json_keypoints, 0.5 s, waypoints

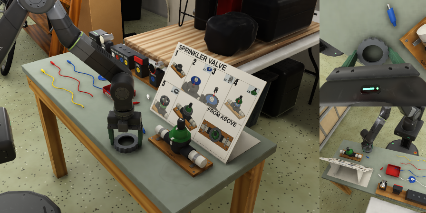R 538 -260 14, 0 1 -100, 86 -50 0, 89. Camera 245 -1141 770, 36 75 -55, 90 -44 0
{"arm": {"points": [537.9, -260.5, 134.2, 491.1, -232.4, 14.2, 585.5, -287.2, 14.2]}}

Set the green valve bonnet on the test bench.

{"arm": {"points": [537.9, -260.5, 139.7, 484.0, -228.3, 19.8, 592.2, -291.2, 19.6]}}
